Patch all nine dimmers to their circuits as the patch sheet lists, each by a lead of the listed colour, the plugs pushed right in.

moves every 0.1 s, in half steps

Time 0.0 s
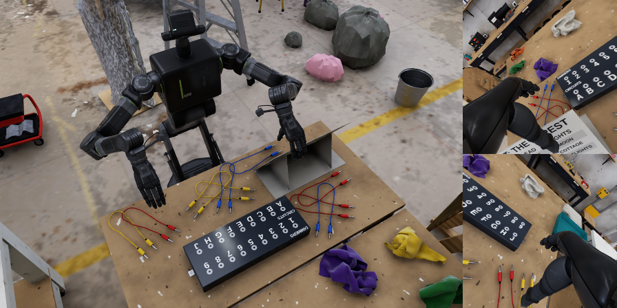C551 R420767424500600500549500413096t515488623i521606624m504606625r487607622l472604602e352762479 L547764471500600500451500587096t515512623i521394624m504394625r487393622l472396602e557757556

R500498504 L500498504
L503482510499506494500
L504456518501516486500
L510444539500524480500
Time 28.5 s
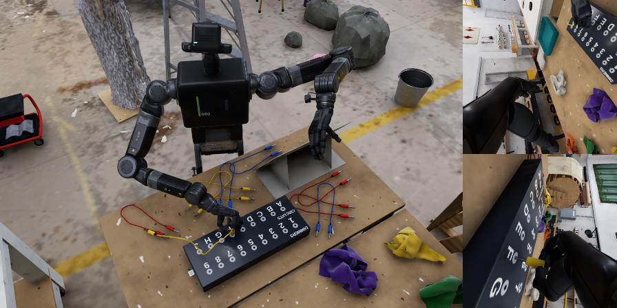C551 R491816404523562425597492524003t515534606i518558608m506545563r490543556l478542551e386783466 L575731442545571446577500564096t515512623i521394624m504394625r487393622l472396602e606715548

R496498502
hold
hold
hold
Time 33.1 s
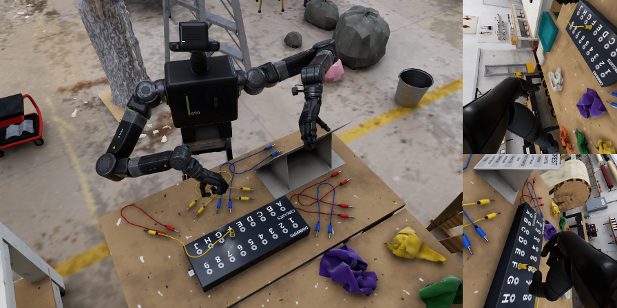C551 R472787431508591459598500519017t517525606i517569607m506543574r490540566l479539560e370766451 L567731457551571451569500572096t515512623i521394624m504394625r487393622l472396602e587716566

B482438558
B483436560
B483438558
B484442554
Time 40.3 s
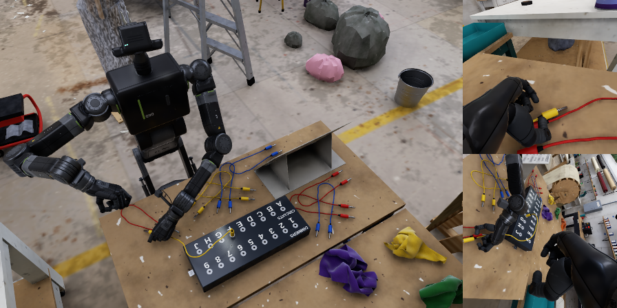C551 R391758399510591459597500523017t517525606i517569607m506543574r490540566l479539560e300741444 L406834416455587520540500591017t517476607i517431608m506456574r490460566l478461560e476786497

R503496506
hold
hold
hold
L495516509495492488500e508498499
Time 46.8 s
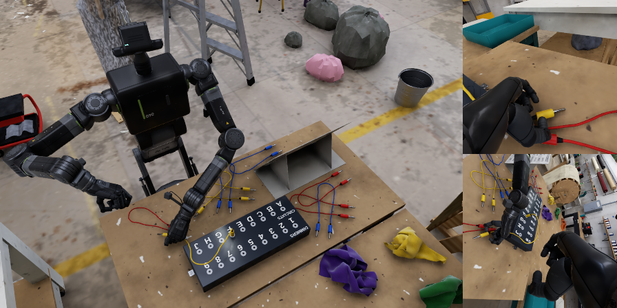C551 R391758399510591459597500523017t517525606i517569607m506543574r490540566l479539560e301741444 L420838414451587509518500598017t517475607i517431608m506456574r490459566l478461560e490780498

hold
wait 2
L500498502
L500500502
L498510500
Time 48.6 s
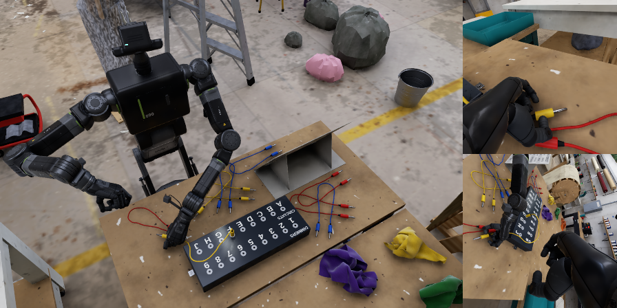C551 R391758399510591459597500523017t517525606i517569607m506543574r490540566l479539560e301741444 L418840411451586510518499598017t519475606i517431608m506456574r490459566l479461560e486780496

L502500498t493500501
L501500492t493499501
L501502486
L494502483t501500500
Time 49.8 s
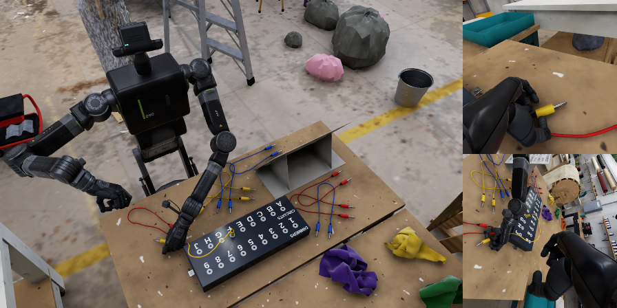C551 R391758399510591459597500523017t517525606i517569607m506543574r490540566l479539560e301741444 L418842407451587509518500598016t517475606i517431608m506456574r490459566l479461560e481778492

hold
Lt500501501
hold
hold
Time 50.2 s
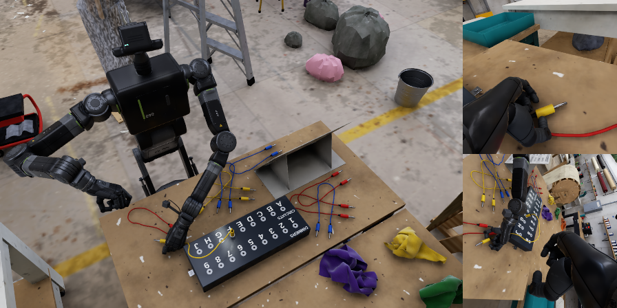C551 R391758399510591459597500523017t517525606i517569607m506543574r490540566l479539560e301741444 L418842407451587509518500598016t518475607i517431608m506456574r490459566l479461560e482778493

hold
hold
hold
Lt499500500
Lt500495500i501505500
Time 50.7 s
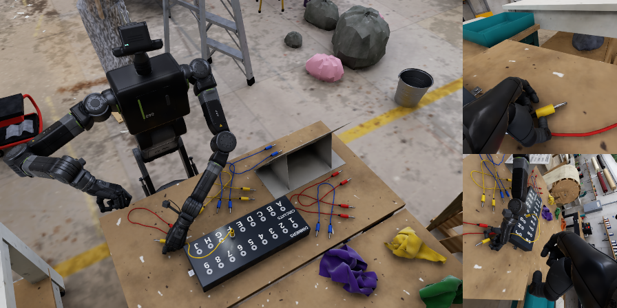C551 R391758399510591459597500523017t517525606i517569607m506543574r490540566l479539560e301741444 L418842407451587509518500598016t517475607i517431608m506456574r490459566l479461560e482779493

hold
Li501505500
Li501505500
Li500505500
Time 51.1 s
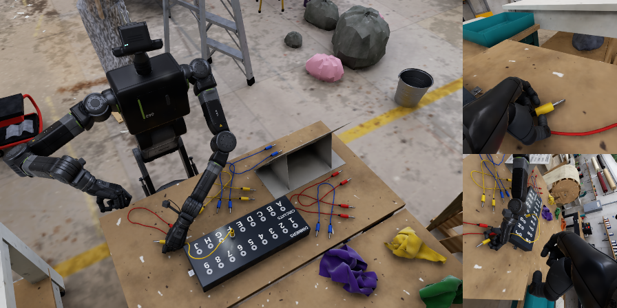C551 R391758399510591459597500523017t517525606i517569607m506543574r490540566l479539560e301741444 L418842407451587509518500598009t518471607i518437608m506456574r490459566l479461560e482779493

Lt499497499i500505500
Lt499496499i500505500
Lt499500500i501505500
Lt500498499i501502499
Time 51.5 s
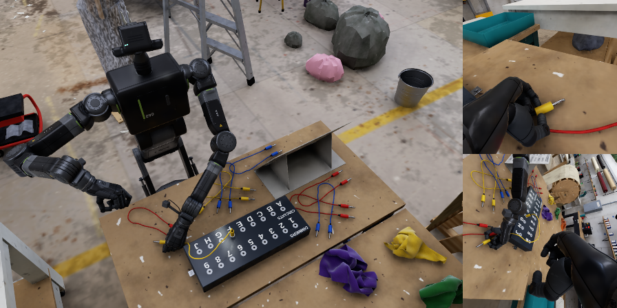C551 R391758399510591459597500523017t517525606i517569607m506543574r490540566l479539560e301741444 L418842407451587509518500598005t518470606i518442608m506456574r490459566l479461560e482779493

Lt501490496i502509495m500500498r500500498l500500498
Lt502483492i503514491m500500497r500500497l501500497
Lt501486493i502513492m500500497
Lt500489495i502511494m500500497r499500497l501499497
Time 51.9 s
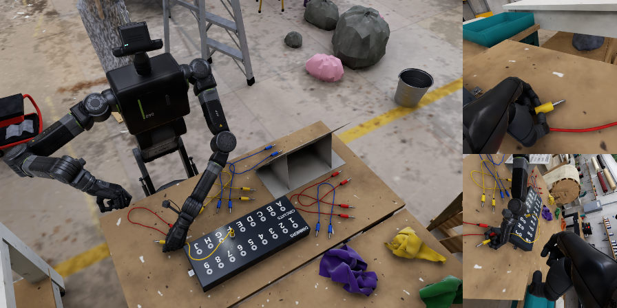C551 R391758399510591459597500523017t517525606i517569607m506543574r490540566l479539560e301741444 L418842407451587509518500598003t518467606i518442608m506456571r491459564l479461557e482779493

Lt500492497i502509496m500500497r499500497
Lt500490495i502511494m500500497r500500497l500500498
Lt501488494i503513493m500500497r500500497l500500498
Lt501486493i503515491m500500497l500500498
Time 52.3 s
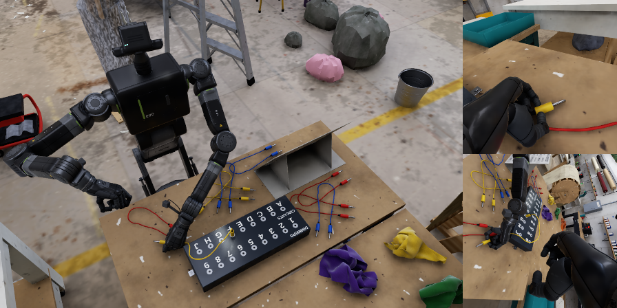C551 R391758399510591459597500523017t517525606i517569607m506543574r490540566l479539560e301741444 L418842407451587509518500598002t518467606i518442608m506456568r490460560l479460554e482779493

Lt501485492i503516490m500500497r500499497l500499498
L500496502t502482490i504518488m500500497l500499498
L500476502r500499498
L502448502t502483491i503517489m500499498r500499498l500499499
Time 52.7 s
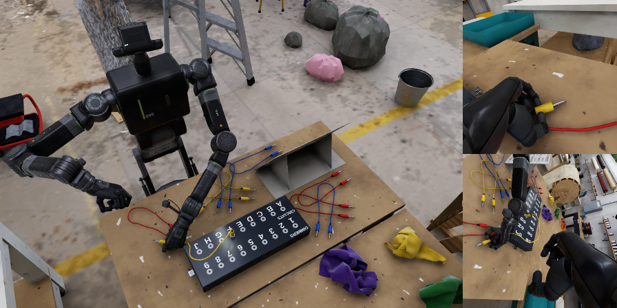C551 R391758399510591459597500523017t517525606i517569607m506543574r490540566l479539560e301741444 L418841407451587509518500598002t518467606i519442608m506456564r490459557l478459552e482778493

L504416502500500498500t501488494i502513492l500499499
L506398503499500494500t501491496i502511495m500499498r500499499l500499499
L519392504499500488500t501489495i500513493m500499499r499499499
L533396505498500484500t502487493i498514492e547438491
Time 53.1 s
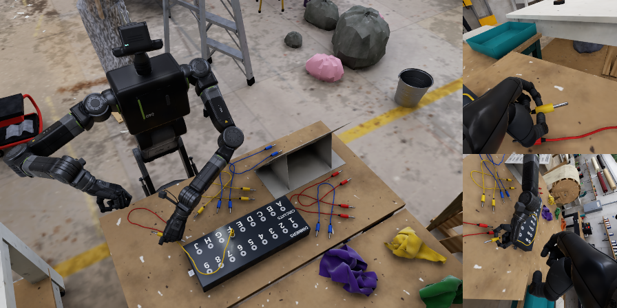C551 R391758399510591459597499523017t517525606i517569607m506543574r490540566l479539560e301741444 L419823407455589508518500598003t517467607i519442609m506455562r490458556l478458551e491770491

L557408504496500482500t502485492i502516490e552436495
L575420506496500478500t503483491i504517489m500500501
L591438508495500474500t503482489i504518487
L595446508495500472500
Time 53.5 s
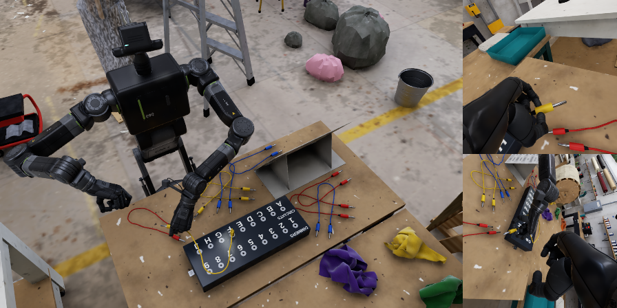C551 R391758399510591459597499523017t517525606i517569607m506543574r490540566l479539560e301741444 L434807407468595505517500599003t517467607i518443609m506455563r490457556l478458551e502758492

L601456507497498470500
L603462505497498468500i504518488
L605468507494498466500t503483491i504517489e538452518
L607472507494498462500t502488494i503513492m500500499r500499500
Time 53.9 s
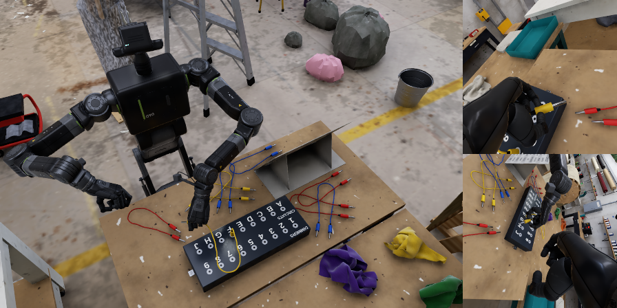C551 R391758399510591459597499523017t517525606i517569607m506543574r490540566l479539560e300741444 L455800408490599502516500599003t517467607i518442609m506455563r490457556l478458551e511749496

L607476507494496462500t501492496i502510495
L608482509496496462500
L610486509496494460500
L609492507496494460500i502510494
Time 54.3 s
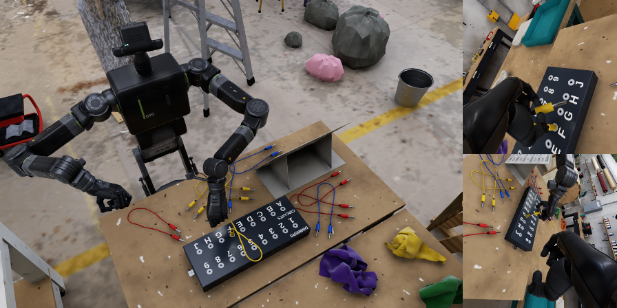C551 R391758399510591459597499523017t517525606i517569607m506543574r490540566l479539560e300740444 L478796409517599498512500599003t517467607i518442609m506455562r490457556l478458551e517742500

L605496507496492460500e518476516
L607500507496492460500
L607504507496490462500
L607512507496488464500
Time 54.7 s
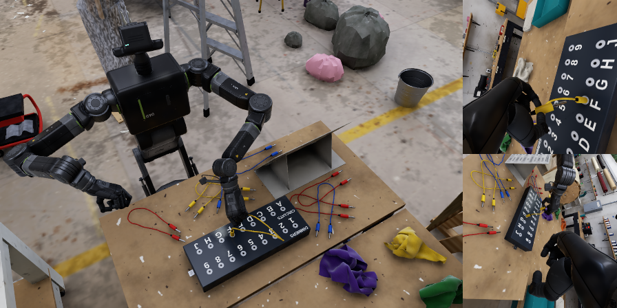C551 R391758399510591459597500523017t517525606i517569607m506543574r490540566l479539560e300741444 L501796410542591497507500600003t517467607i518442609m506455562r490457556l478458551e520739504

L610516509498486464500
L610520509500486466500t501490495i502511494m500500501e502504504
L609520507501484470500t501491495i502510494e500506502
L609522507499480472500i502511494e496512496
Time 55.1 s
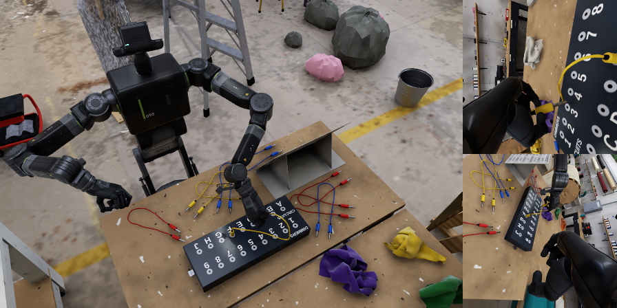C551 R391758399510591459597500523017t517525606i517569607m506543574r490540566l479539560e300740444 L524799411562578503496499600003t517467607i518442609m506455563r490457556l478458551e521740505

L605528507501478476500t502489494i503512493e489520489
L603534507502476480500t502487493i503514491e485522488
L587540505501480488500t502485492i502516490
L569544505499484494500t502483490i499517488
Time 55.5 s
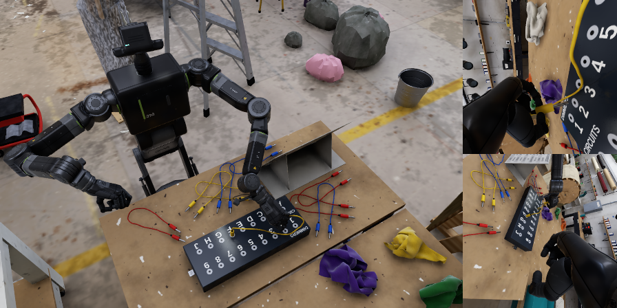C551 R391758399510591459597500523017t517525606i517569607m506543574r490540566l479539560e300741444 L545806413571569514481500598003t517467607i520443609m506455563r490457556l478458551e519745503

L541532504t503482489i503518487
L515512504500496498500
L500500502t503483490i503517488
Lt502488493i503513492m500500499
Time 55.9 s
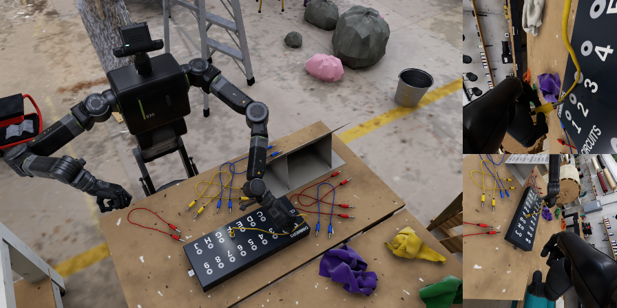C551 R391758399510591459597500523017t517525606i517569607m506543574r490540566l479539560e300741444 L550810413571568517477500597003t517467607i518442609m506455563r490457556l478458551e517748502

L500498502t502492496i502510495
hold
hold
Li502510494
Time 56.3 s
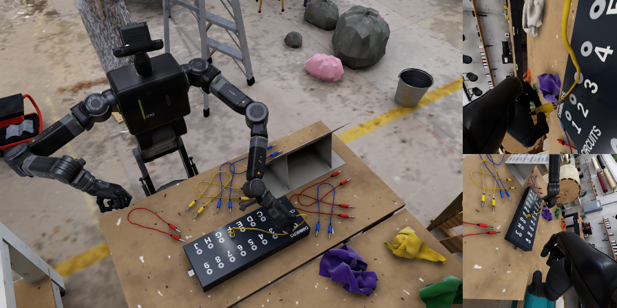C551 R391758399510591459597500523017t517525606i517569607m506543574r490540566l479539560e300741444 L550810413571568517477500597003t518467607i519442609m506455562r490457556l478458551e517748502

L502502502
L502510502502500500500
L502516502504500500500
L500516502
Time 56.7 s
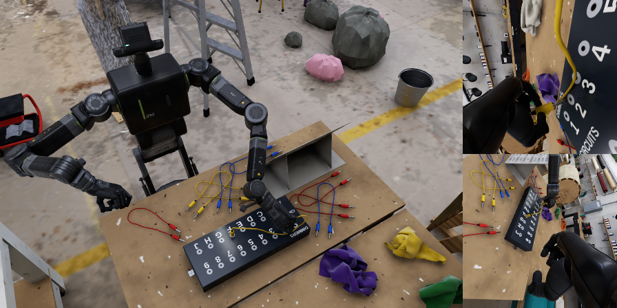C551 R391758399510591459597500523017t517525606i517569607m506543574r490540566l479539560e300741444 L550812413571568518477498597003t518467607i519442609m506455562r490457556l478458551e516749501

L502512502
L500510502
L500508502
L498506502
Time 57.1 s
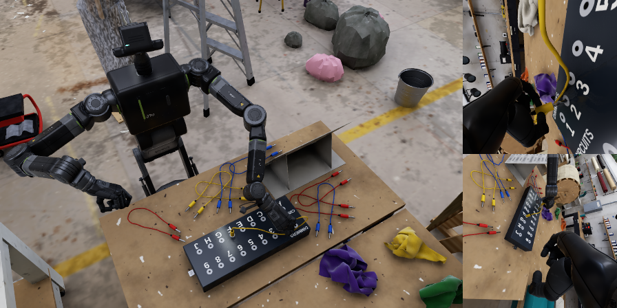C551 R391758399510591459597500523017t517525606i517569607m506543574r490540566l479539560e300741444 L550815413572567519476498597003t518467607i519442609m506455562r490457556l478458551e515750500

L494506503t501491495m500500501
L490506501t502489494i502512492
L488506499t502487493i502514491
Lt502486492i500517489
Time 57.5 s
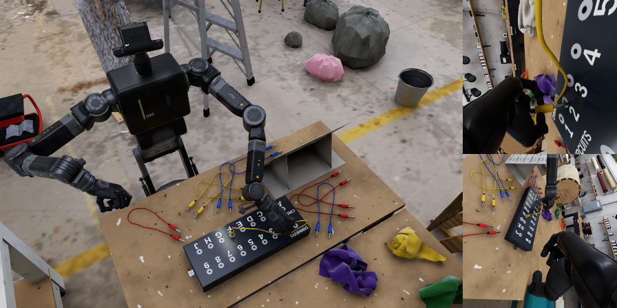C551 R391758399510591459597500523017t517525606i517569607m506543574r490540566l479539560e300741444 L549815412571568518477498597003t516466606i524442609m506455563r490457556l478458551e514751500

Lt504484491i498518488
Lt505486492i502516490
Lt504487493i503515491
Lt504486492
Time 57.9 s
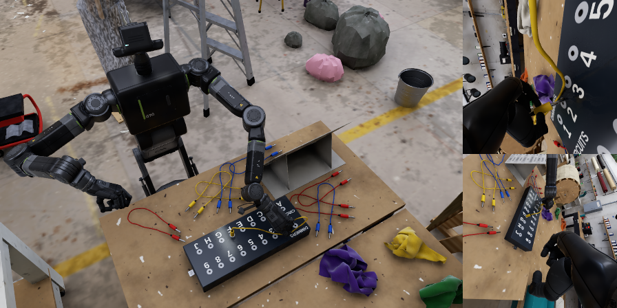C551 R391758399510591459597500523017t517525606i517569607m506543574r490540566l479539560e300741444 L548816412571568519477498597003t517467606i518442609m506455563r490457556l478458551e514751500

Lt504484491i504517489
Lt503488494i503513492m500500499r500500499
L500494502t503490495i503511493
L500490502t503488494i503513492
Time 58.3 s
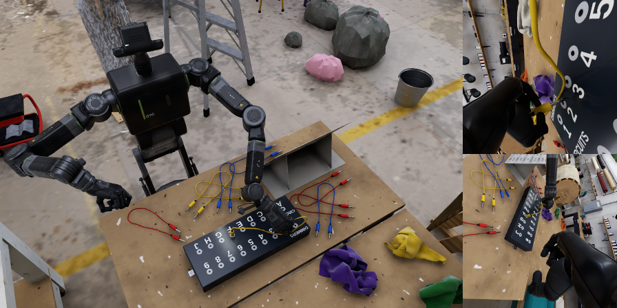C551 R391758399510591459597500523017t517525606i517569607m506543574r490540566l479539560e300741444 L548816412571568519477498597003t517467606i519442609m506455562r490457555l478458550e514751500

L502486504t502492496i501510494
L502484504
Li502510495
Lm500500501
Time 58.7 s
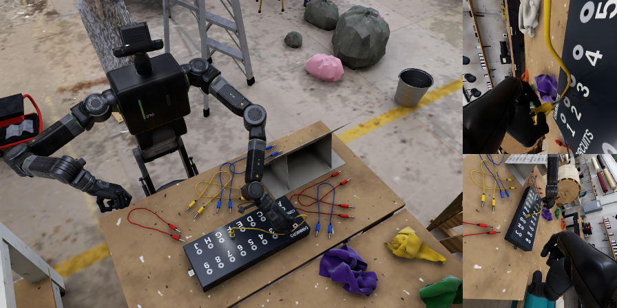C551 R391758399510591459597500523017t517525606i517569607m506543574r490540566l479539560e300741444 L548813412571567519477498597003t518467607i518442609m506455562r490457555l478458550e515750500

L500496502
hold
hold
L502498504503502490500
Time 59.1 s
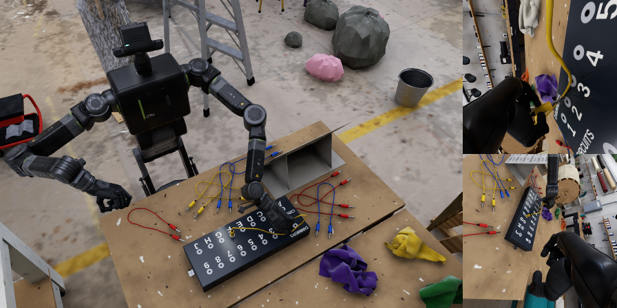C551 R391758399510591459597500523017t517525606i517569607m506543574r490540566l479539560e300741444 L548813412572567519477498597003t518467607i518442609m506455563r490457555l478458550e515750500

L504496504506502479500
L507496505509500473500e478502478
L507496505507500475500
L504502504504500483500
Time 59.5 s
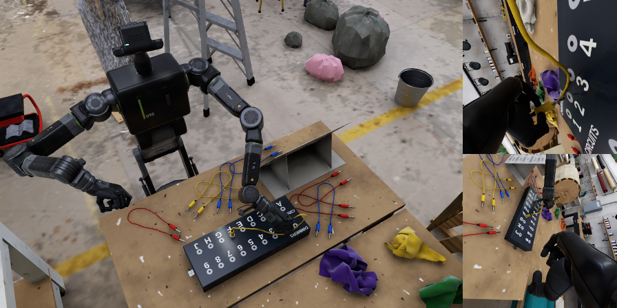C551 R391758399510591459597499523017t517525606i517569607m506543574r490540566l479539560e300740444 L550812413582553521477497597003t518467607i518442609m506455563r490457555l478458550e512750497

L502510504
L502510504
L502510504
L498510502
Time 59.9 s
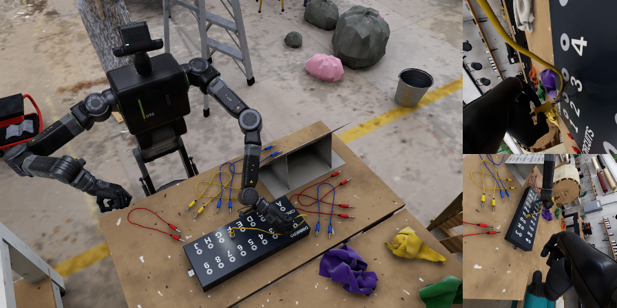C551 R391758399510591459597500523017t517525606i517569607m506543574r490540566l479539560e300740444 L550814413583552522477497597003t518467607i518442609m506455563r490457555l478458550e510752496

L496508502
L492508501t501490495i502512493r500500501
L490508501t502488494i503514492
L490508501t502487493i503515490
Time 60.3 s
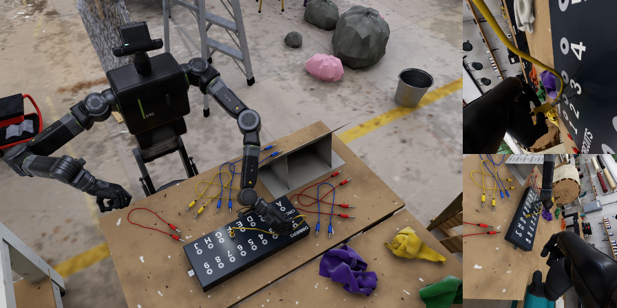C551 R391758399510591459597499523017t517525606i517569607m506543574r490540566l479539560e300740444 L549814412583552522476497597003t517467606i518442609m506455563r490457556l478458551e510752496

L494508503t503485492i504517489
Lt503483491i504518488
Lt503482490i503519487
Li504519487
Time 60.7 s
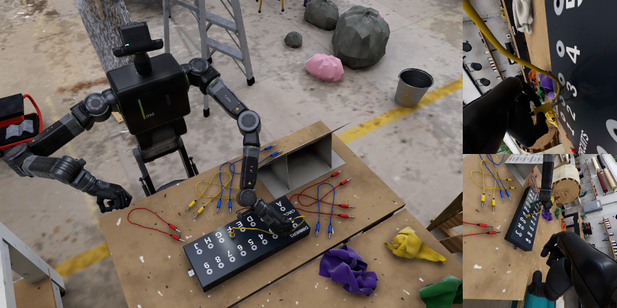C551 R392758399510591459597500523017t517525606i517569607m506543574r490540566l479539560e300740444 L548816412583552522477497597003t517467607i519442609m506455563r490457556l478458551e509753496

Lt502486493i503515490r500500499
L498498504500500502500t502485492i503516489
L494506503495500511500t503483491i504518488
L488514501490500521500t503482490i504519487
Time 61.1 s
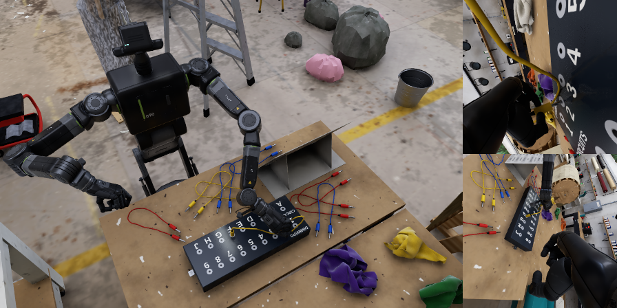C551 R391758399510591459597499523017t517525606i517569607m506543574r490540566l479539560e300740444 L548816412581556521477498597003t517467607i518442609m506455563r490457555l478458550e510753496

L490526501489500527500t503484491i504517488
L494536505491500527500t503483491i504518488
L500542504494500519500t503482490i504519487
L501542506
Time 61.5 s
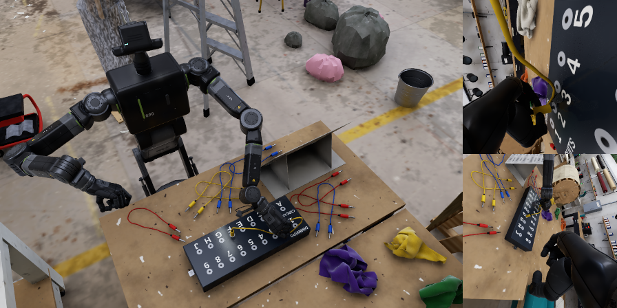C551 R391758399510591459597499523017t517525606i517569607m506543574r490540566l479539560e300740444 L546821412572568517477501597003t515466606i518442609m506455563r490457555l478458550e512754499

L501538506t504482490
hold
hold
L500510504
L500502504t504488493i503513491m500501502r500501502l500501501
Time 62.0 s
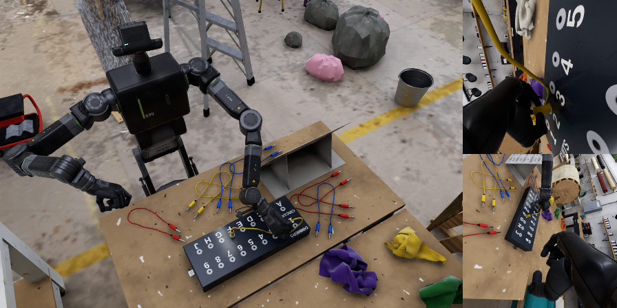C551 R391758399510591459597500523017t517525606i517569607m506543574r490540566l479539560e300740444 L546823412571568517477501597003t515466606i518442609m506455563r490457555l478458550e511755499

L500498504t502499498i500500496m500502507r500501504l501502505
L498490502t501507500i499490498m500501507r500502508l501502508
L482468498t501508501i499489499m500501508r500501506l501501505e506478495
L463442494498500502500t501509502i499490501m500500505r500501504
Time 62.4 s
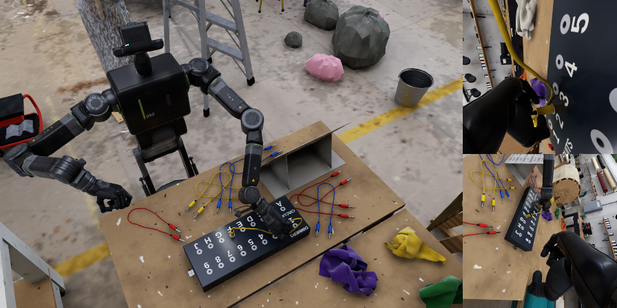C551 R392758399510591459597500523017t517525606i517569607m506543574r490540566l479539560e300741444 L544819411571568517477500597014t517473606i517432607m506457572r490459563l479460557e512754499

L457416492497502510500t501504501i500497501m500500504r500500503l500500502
L461400496496504523500
L474390505495506529500t500499499i500501500r500500502e542436532
L486388518495510529500e547438541
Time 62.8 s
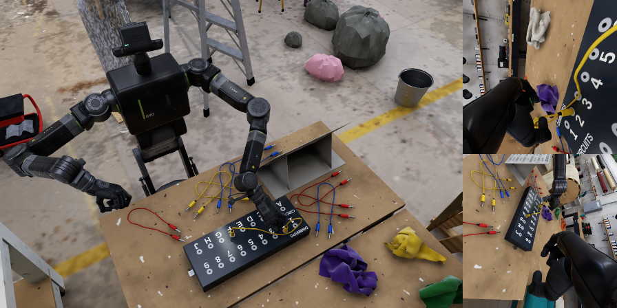C551 R391758399510591459597499523017t517525606i517569607m506543574r490540566l479539560e300740444 L536800410561578512481500598017t517475607i517431608m506456575r490459566l478460559e519743502

L500392534495514527500e552444559
L509396549497518524500l501501500e557448578
Re500496500 L518400560498520520500
L521404566500524518500
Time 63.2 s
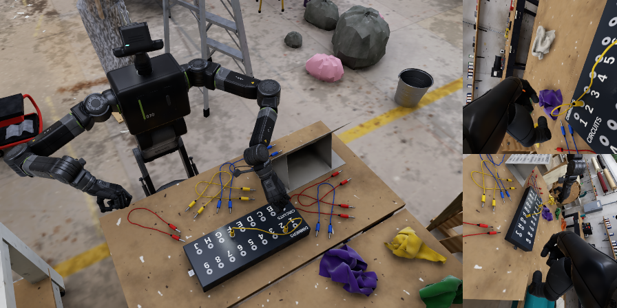C551 R391758399510591459597499523017t517525606i517569607m506543574r490540566l479539560e300741444 L537780420550587503493500600016t517475606i517431608m506456575r490460566l479461559e529732517

L525404568500528516500
L527412569501532512500
L527412568501532508500
L522420560501530506500
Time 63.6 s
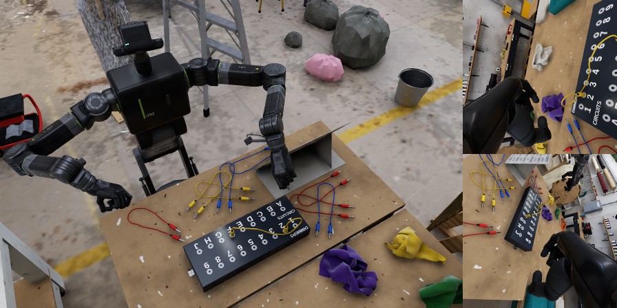C551 R392758399510591459597500523017t517525606i517569607m506543574r490540566l479539560e300740445 L542762433543590493515500599016t517475606i517431608m506456575r490460566l479461559e536725535

L514448539500520504500
L506478517
hold
hold
